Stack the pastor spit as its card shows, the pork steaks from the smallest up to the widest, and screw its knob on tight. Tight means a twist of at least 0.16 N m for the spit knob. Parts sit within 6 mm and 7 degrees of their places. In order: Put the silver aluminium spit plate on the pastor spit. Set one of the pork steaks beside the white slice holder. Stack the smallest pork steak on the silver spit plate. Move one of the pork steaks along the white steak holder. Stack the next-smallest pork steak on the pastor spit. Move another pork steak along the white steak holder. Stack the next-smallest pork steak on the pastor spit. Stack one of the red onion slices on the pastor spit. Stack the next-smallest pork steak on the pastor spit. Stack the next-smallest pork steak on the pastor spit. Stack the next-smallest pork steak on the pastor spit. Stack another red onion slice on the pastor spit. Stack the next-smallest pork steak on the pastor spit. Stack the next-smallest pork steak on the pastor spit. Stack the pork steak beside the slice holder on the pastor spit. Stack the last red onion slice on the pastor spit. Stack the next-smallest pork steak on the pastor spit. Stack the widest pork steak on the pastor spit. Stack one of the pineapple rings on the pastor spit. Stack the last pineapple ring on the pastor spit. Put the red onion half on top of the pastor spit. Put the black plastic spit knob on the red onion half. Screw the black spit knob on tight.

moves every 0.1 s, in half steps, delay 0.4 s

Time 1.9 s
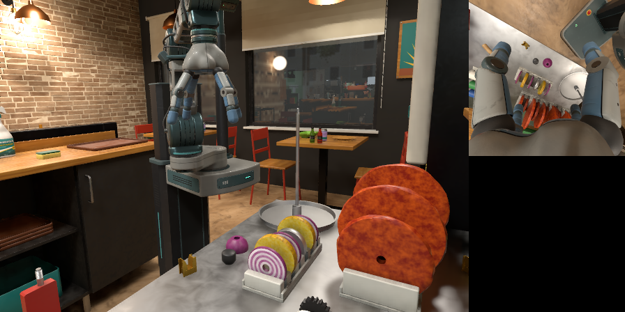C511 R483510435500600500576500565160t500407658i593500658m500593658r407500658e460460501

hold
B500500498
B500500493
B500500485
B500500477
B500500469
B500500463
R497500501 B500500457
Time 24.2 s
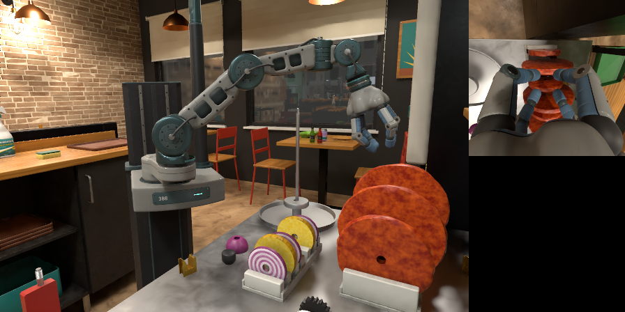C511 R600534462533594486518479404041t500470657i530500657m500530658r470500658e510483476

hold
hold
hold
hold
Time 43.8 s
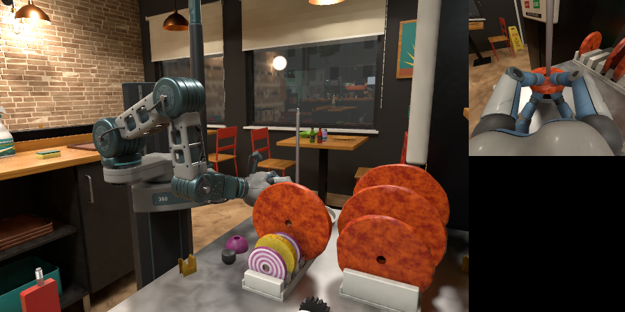C511 R538572478587523544518568429020t500481655i519500656m500520655r480500655e466500438

Rt500497500i503500500m500503500r497500500
Rt500496500i504500500m500504500r496500500
hold
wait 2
R497502500t500501500
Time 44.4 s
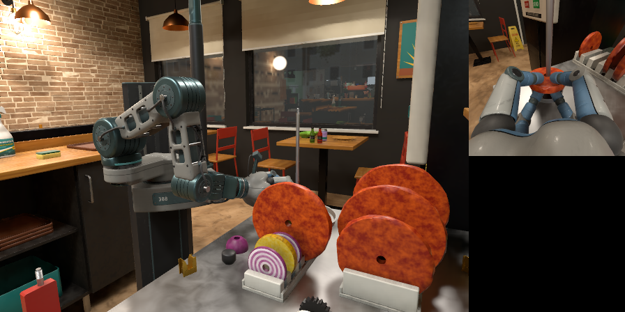C511 R538572478587523544517568429025t500478655i522500656m500522656r478500656e466499438

R486504494
R472508486
R463512481
R462512479
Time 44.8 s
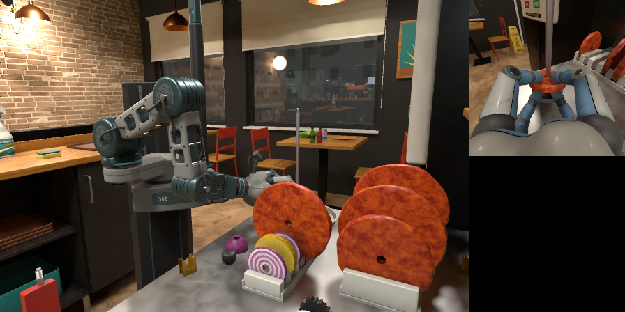C511 R538572478587523544517568429030t500476655i525500656m500525656r475500656e466499438

R460498469497498503500
R466478455494498509500t500497501i503500501m500502501r498500501
R494452435486494520500t500495502i504500501m500503501r497500501
R526434422476490530500t500495502i504500501m500504501r496500501
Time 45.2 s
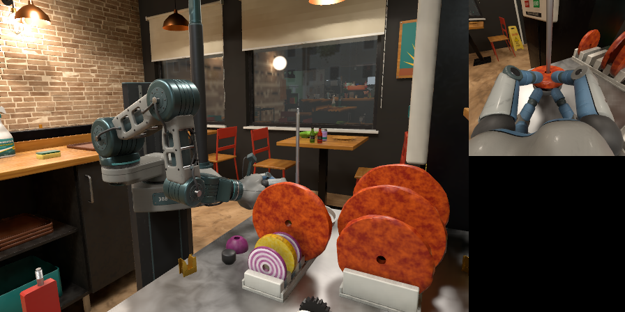C511 R533574476587523544517568429029t500477655i525500656m500525656r475500656e462501435

R553426415462486536500i503500501m500503501e468368570
R566422413451484539500t500498501e480400578
R570424412444486537500
R568430413440486536500t500499500i501500500m500501500
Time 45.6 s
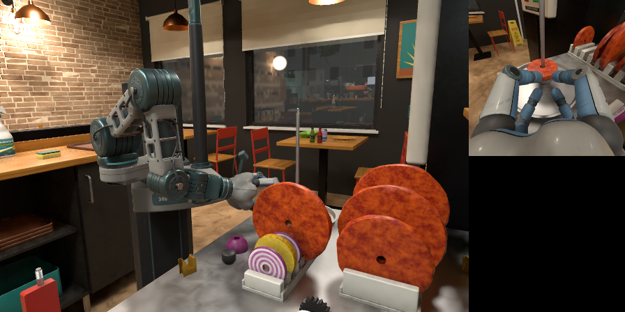C511 R527570466584531544515566426033t500474656i526500657m500526656r474500657e453491433

R561438406437488533500
R557440396437490530500
R547448386441492529500
R537456377448494527500
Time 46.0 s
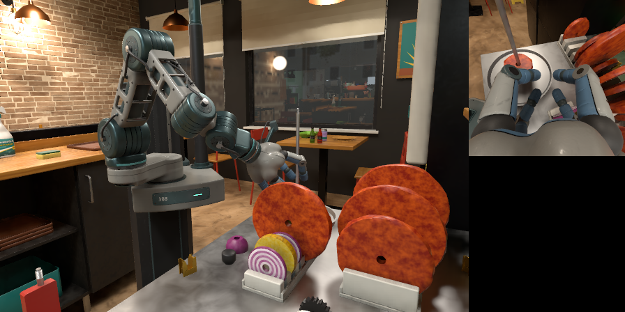C511 R539556449568563537510542410039t500471658i529500657m500529657r471500657e449470446

R527466370458496526500
R517474365463500523500
R511486368472502520500
R507496378479502516500
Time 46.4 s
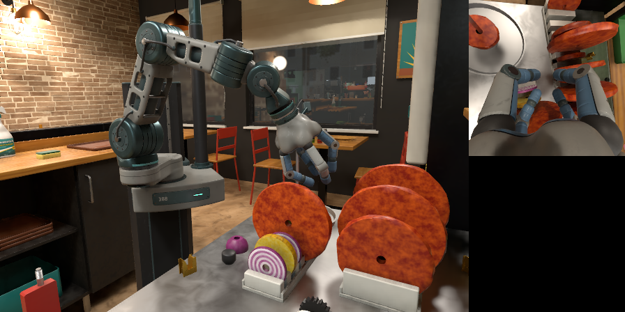C511 R549545427549587509513503401040t500470657i530500657m500530657r471500657e457467450

R509512411486502511500
R511526449
R511522480
R504510493
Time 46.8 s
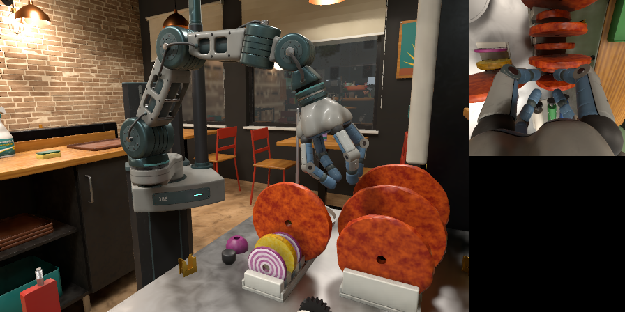C511 R553540399534593487517481403040t500470657i530500657m500530657r471500657e470472445

R501502499
R501500501499500501500
hold
hold
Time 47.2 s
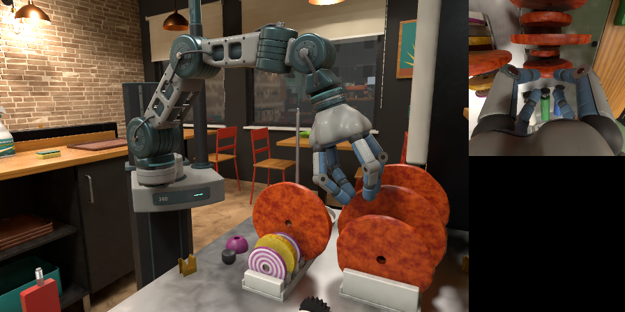C511 R554544386529594482517476404040t500470657i530500657m500530657r471500657e477477440

R506520497
R511542491
R515554490
R515550490e515526487
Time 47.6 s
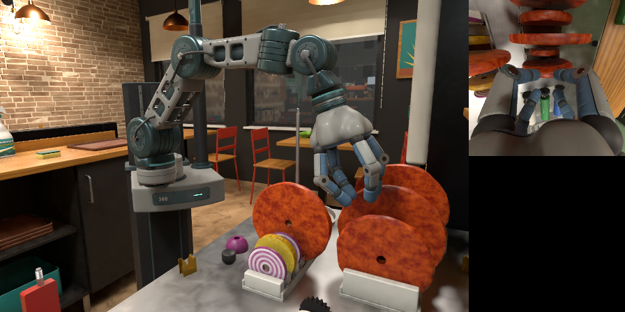C511 R555544386528594481517476405040t500470657i530500657m500530657r471500657e478477440

R513538493e511526489
R508528494e507516493
R504516496
hold
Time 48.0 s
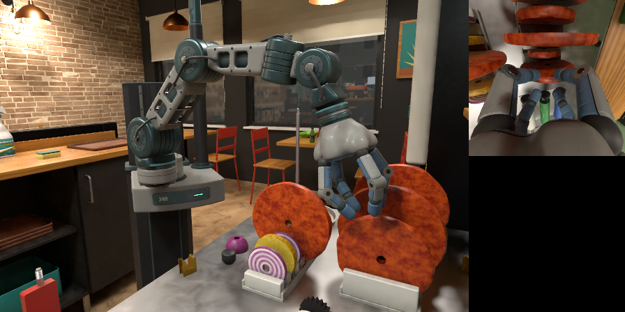C511 R557551384528594482518476405040t500470657i530500657m500530657r471500657e480480439

hold
hold
hold
Rt500505500i495500500m500496500r504500500
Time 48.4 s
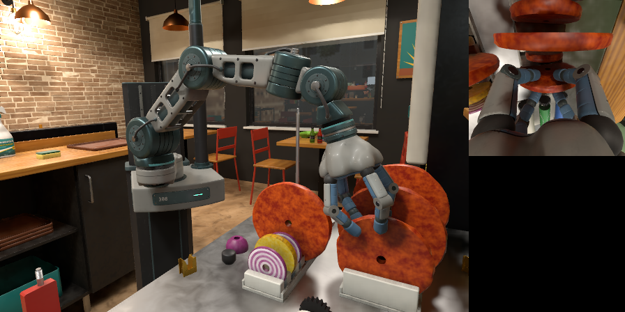C511 R559558383528594481517476405040t500470657i530500657m500530657r471500657e483483437

hold
Rt500505500i495500500m500496500
Rt500505500i495500500m500496500r504500500
Rt500505500i495500500m500496500r504500500
Rt500505500i495500500m500496500r504500500
Rt500501500i499500500m500499500r501500500
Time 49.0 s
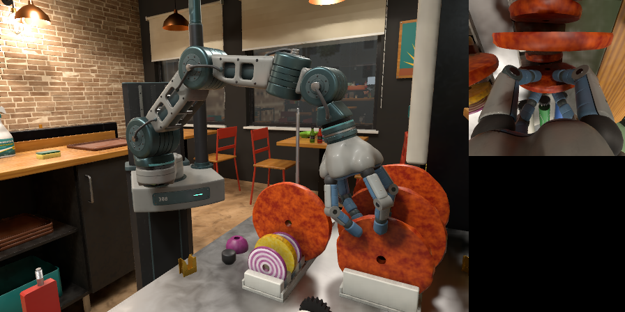C511 R559558383529594481517476405034t500474657i527500657m500527657r473500657e483483437

Rt500512493i482500490m500482491r518500491
R499486501t500523486i466500478m500466479r534500479
R494460503t500530480i457500467m500457467r543500467
R490430504t500528482i459500469m500458469r541500469
R487412504499498499500m500459469
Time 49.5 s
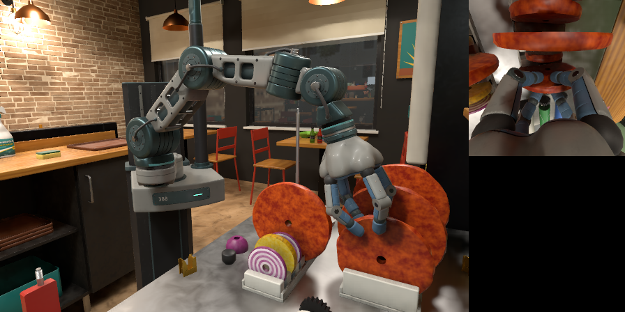C511 R559558383529594481517476405027t500478658i522500658m500524658r476500658e482483437

R486396503496492496500
R486378506493484493500
R493368516491482492500
R510370532491482492500
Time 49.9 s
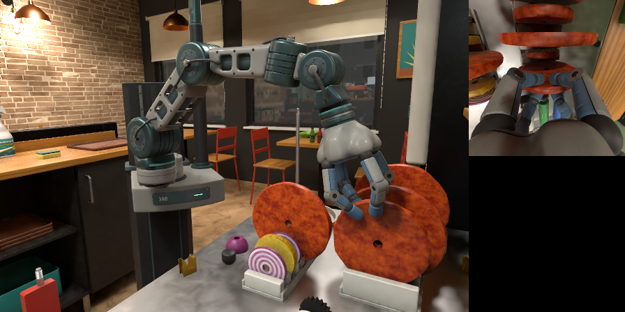C511 R557548384529594481518476405021t500481656i519500656m500521656r479500656e481481438

R532382553494484492500
R549398573497488492500
R560420587500492492500
R570442600504496493500
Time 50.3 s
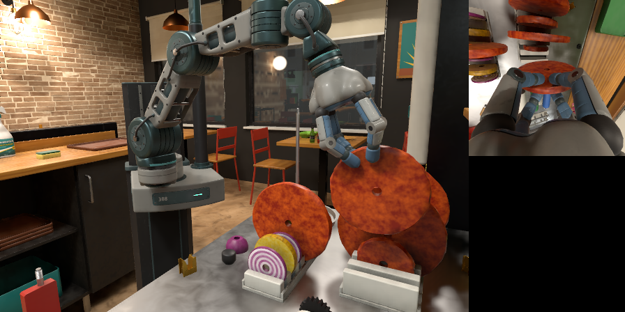C511 R555523386535592480526470408020t500481656i519500656m500521656r479500656e476474441

R577462607507500493500
R583478609508504494500
R584490605510506496500e563510542
R586504601511508497500e565520539
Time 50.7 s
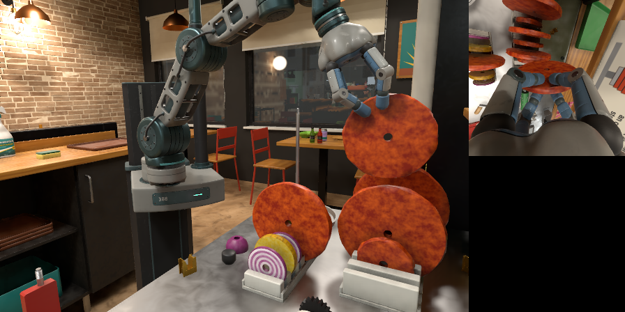C511 R566504401541589481531467411020t500481656i519500656m500521656r479500656e480472445

R579516588511508497500e554516545
R563524576508506497500e539504546
R554538567510506498500e527500541
R554560570511508500500e527504538
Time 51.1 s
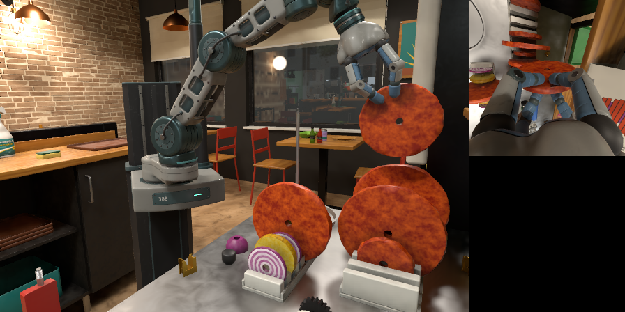C511 R583500424544589486527472408020t500481656i519500656m500521656r479500656e492472454

R553586569513510501500e526512528
R546604565513508501500
R529612545513506501500
R512614528511504503500
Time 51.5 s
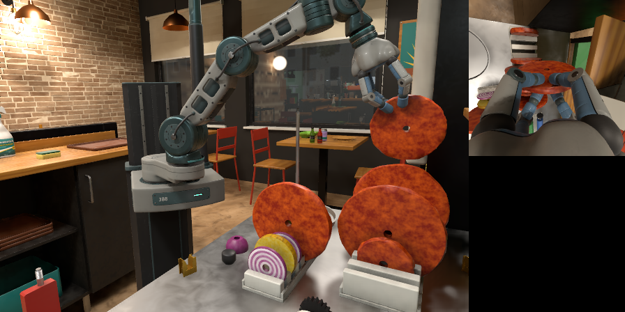C511 R596508440543590491522479405020t500482656i519500656m500521656r479500656e502474462

R500600514509504503500t500526483m499459468
R496574504
R497542500
hold
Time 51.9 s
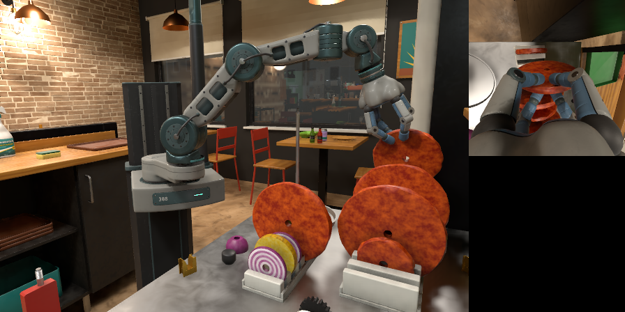C511 R605530452541591496517489402020t500482656i519500656m500521656r479500656e507478467

R499500499
hold
hold
hold
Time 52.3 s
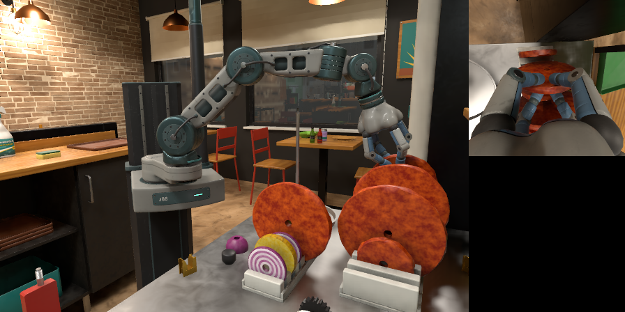C511 R605544454539592498515492402020t500482656i519500656m500521656r479500656e508480466

hold
R497502503497498500500
R496506501496498501500
R496508501
R496508499
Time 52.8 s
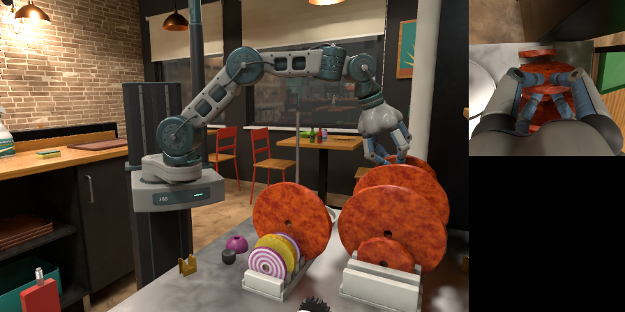C511 R605544453540592498515492402020t500482656i519500656m500521656r479500656e507480465

R494504494
R494500492
R494498492t500525484m499459468
R496500496m499459468
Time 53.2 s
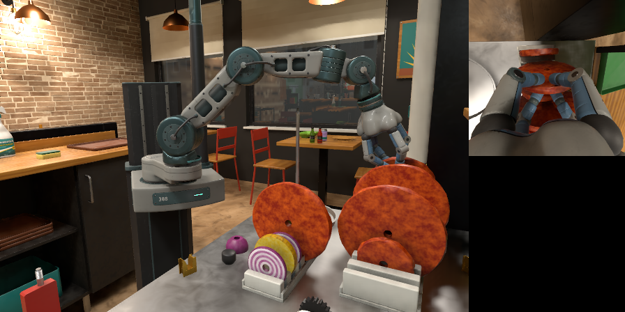C511 R604546454539592497516490402020t500482656i519500656m500521656r479500656e507480466

R503500506493500504500m499459468
R510500515486500509500m499459468
R516502524483500509500m499459468
R516502524483500509500m499459468
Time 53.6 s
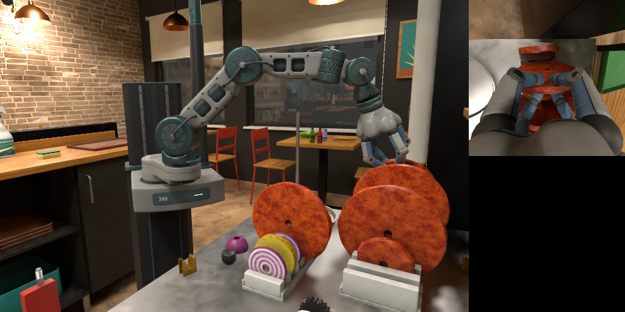C511 R603547452539592497516490402020t500482655i519500656m500521656r479500656e507480465

R514502522483500511500t500525485m499459468
R514500525485500510500m498459468
R509500520489500506500m498459468
Ri460501469m498459468
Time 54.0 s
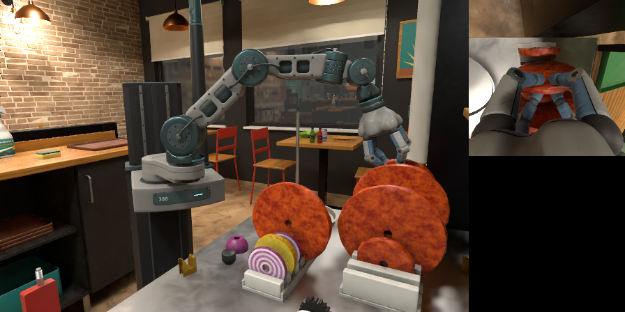C511 R605548455534593490517483403020t500482655i518500656m500521656r479500656e511481470

Ri460501469m498459468
Ri460501469m498459468
Ri460501469m498459468
Ri460501469m498459468
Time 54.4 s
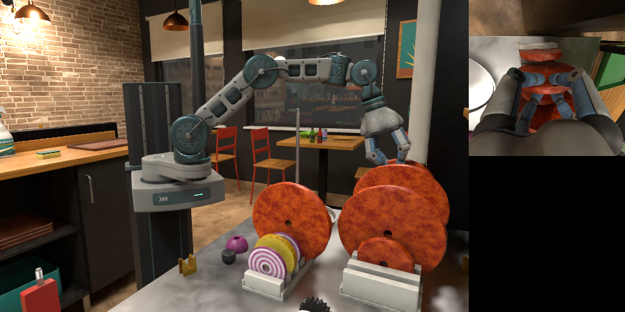C511 R607548459529594481519476405020t500482656i518500656m500521656r479500656e518483479

R500500500i460501469m498459468r540501469
R500516500m498459467r540501469
R499534501m498459467r540501469
R497542500m498459467r540501469
R499538501m498459467r540501469
R500522500m498459467r540501469
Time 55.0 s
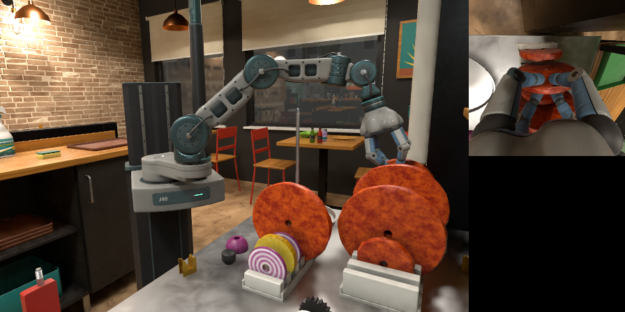C511 R607548459529594481518475405020t500482656i518500656m500521656r479500656e518483479

R500506500m498459467r540501469
Rm498459467r540501469
Ri460501468m498459467r540501469
Ri460501468m498459467r540501469
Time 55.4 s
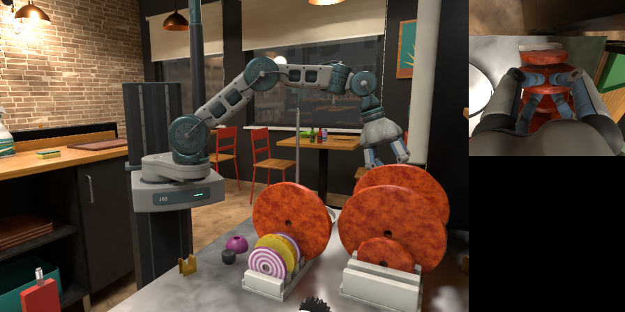C511 R607556459529594481518475405020t500482656i518500656m500520656r480500656e518485478

R500498500500500500500t500513493i478500486m499477486r523500487
Rt500501500i500500501m500500501r499500500
Rt500498500i502500500m500502500r498500500
Rt500496500i504500500m500504500r496500500
Rt500493500i508500499m500506499r494500500
Rt500491501i509500500m500507500r492500501
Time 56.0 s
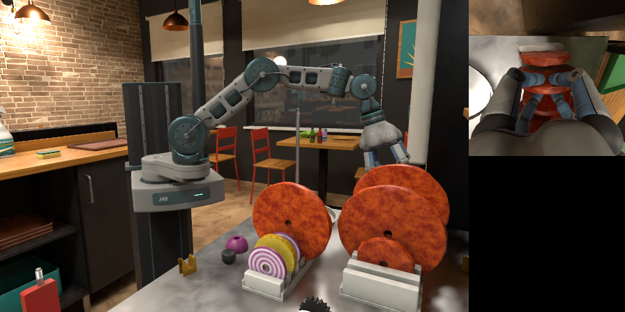C511 R607558459529594481518475405020t500481656i519500656m500521656r479500656e518486478

Ri508500501m500507501r493500501
Rt500497501i504500501m500503501r498500501
R494488503i501500501m500500501
R489466506
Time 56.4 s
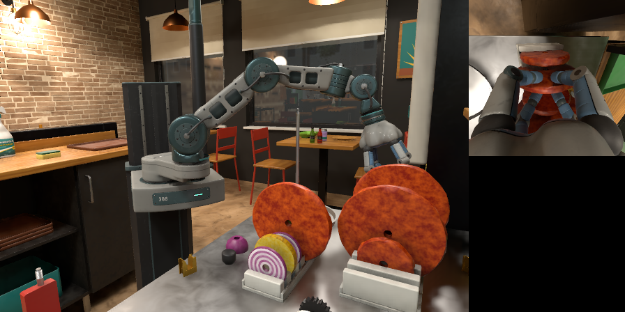C511 R608557459529594481518475405033t500475656i525500656m500526656r473500656e518486478

R479446504
R470434496503500500500
R459430471507498499500
R446428438513496496500
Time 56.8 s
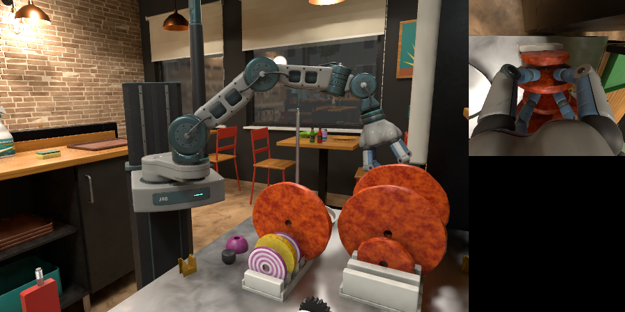C511 R607556459529594481518475405041t500470657i530500657m500530657r470500657e518485478

R434438413515496493500e419476420
R427450400518494490500e413484409
R425466393521492490500e417488407
R423482390523492488500e426496407
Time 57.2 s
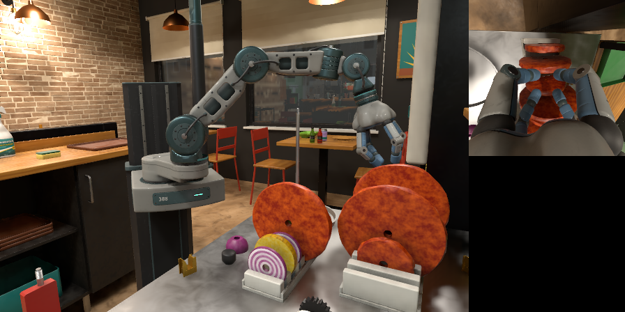C511 R600542456530594484519478404041t500470657i530500658m500530658r470500657e511479476

R420496391521492487500
R418506392521492487500
R416512395520492488500
R415518395517494489500
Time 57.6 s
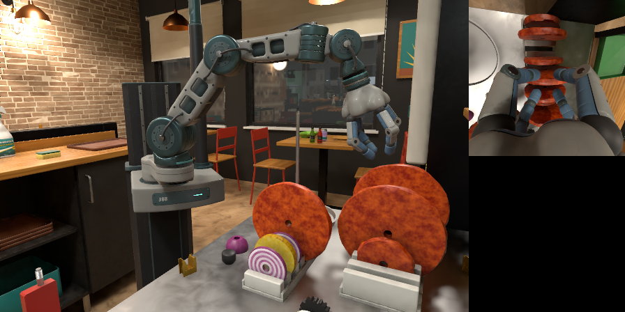C511 R586532436537593497522488403041t500470657i530500658m500530658r470500657e494474459

R418520400515494490500
R423520407513494493500
R444528428508496494500
R474536458
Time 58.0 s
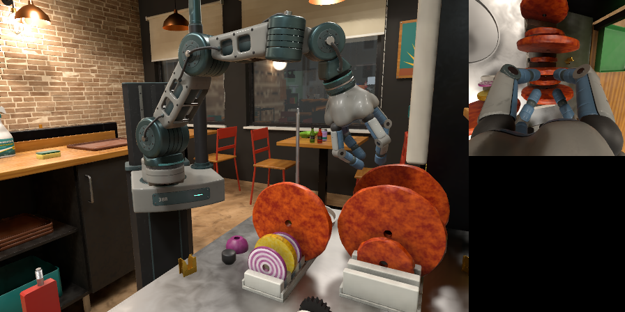C511 R570533414545589511526498404041t500470657i530500658m500530658r470500657e482475442

R493530482
hold
R501504499
hold
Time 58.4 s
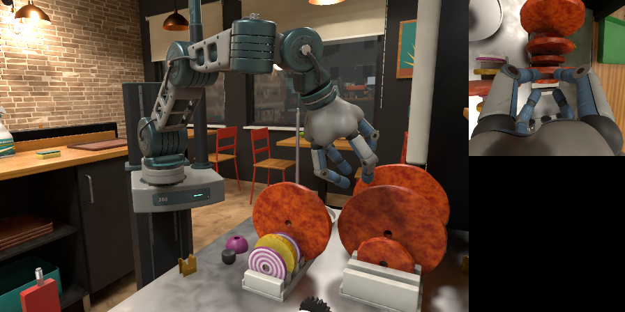C511 R556538397549585518529503404041t500470657i530500658m500530658r470500657e476482428

hold
R506516497
R510534493
R514546489
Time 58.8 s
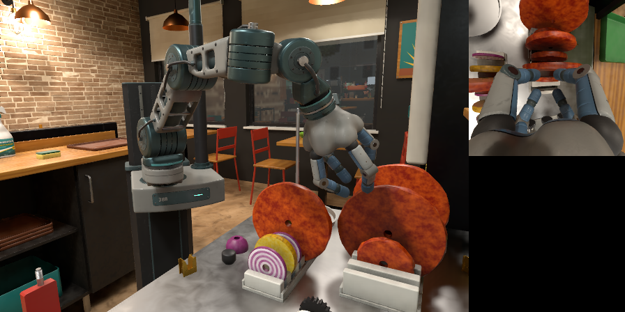C511 R556541396549585518529504404041t500470657i530500658m500530658r470500657e476484426

R514546489500500500500
R513546490e507526487
R514546491
R514546489
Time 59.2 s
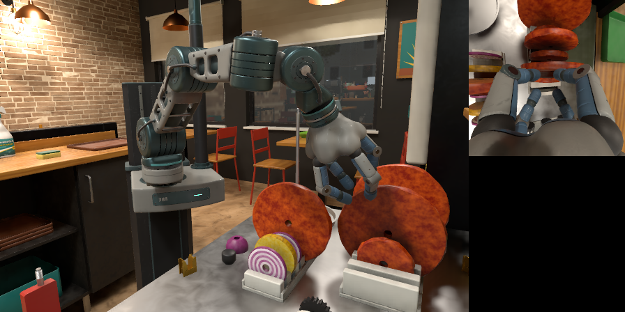C511 R558546395549585518529504404041t500470657i530500658m500530658r470500657e476485425

R515546490
R514546491
R513546490
R513544490
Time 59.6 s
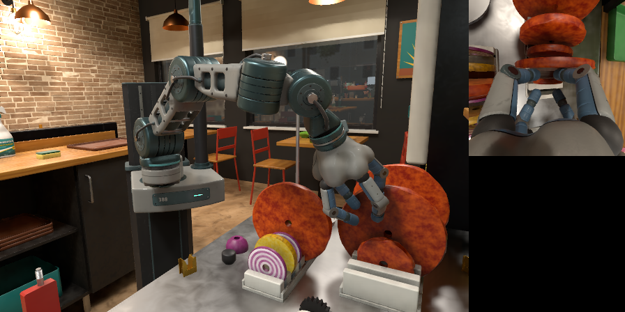C511 R561556393549585519530504405041t500470657i530500658m500530658r470500657e478490423

R514540491
R510534493
R508526494
R504514496
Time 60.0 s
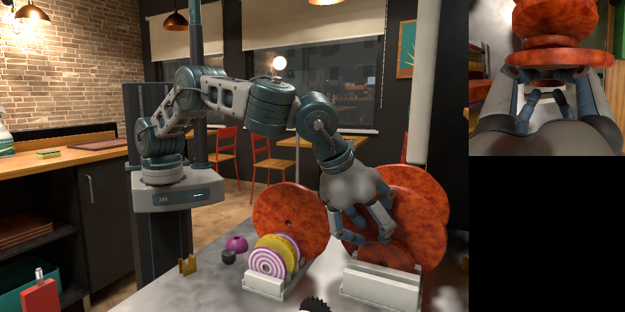C511 R564565391549585519530504405041t500470657i530500658m500530658r470500657e481495421

hold
R500500500
hold
hold
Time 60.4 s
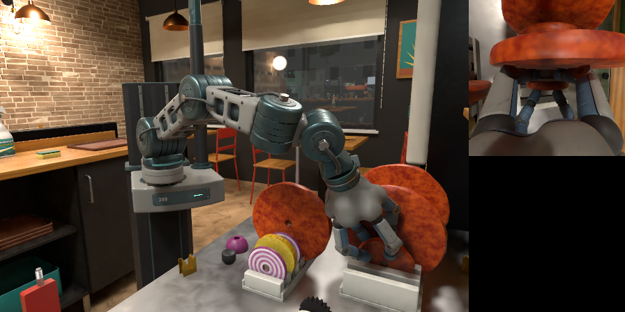C511 R566572389549585519530504405041t500470657i530500658m500530658r470500657e484500420

Rt500505500i494500500m500495500r505500500
hold
Rt500505500i494500500m500495500r505500500
Ri494500500r505500500
Rt500506497i490500495m500490495r510500496
Rt500518491i473500485m500472485r527500485
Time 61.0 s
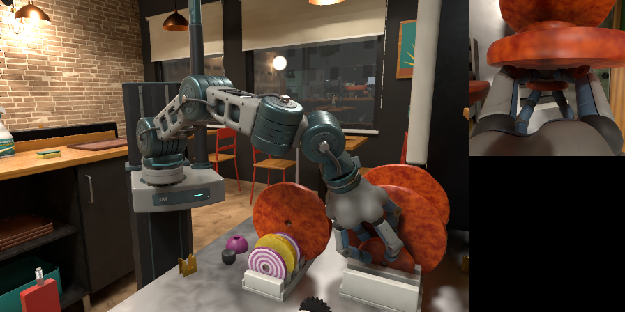C511 R566572389549585518529504404039t500471657i529500658m500529658r471500657e484500420

R499486501t500527483i460500471m500458471r541500471
R496458507t500528483i459500469m500456468r543500468
R490428507r541500470
R483408509501496496500
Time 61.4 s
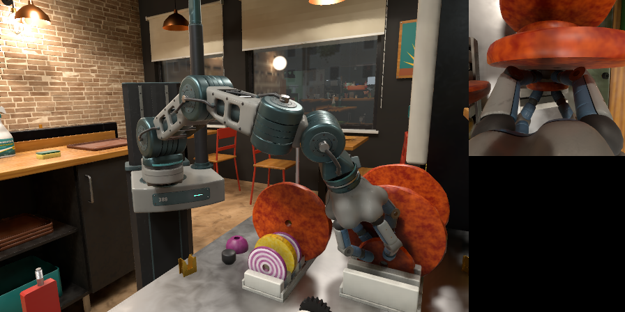C511 R566572389549585518529504404029t500476657i523500657m500525657r475500658e484500420

R468400507504494490500t500526484
R442394502504492482500t500524485i462500471m500459469
R414390497510492473500
R407388512517494466500
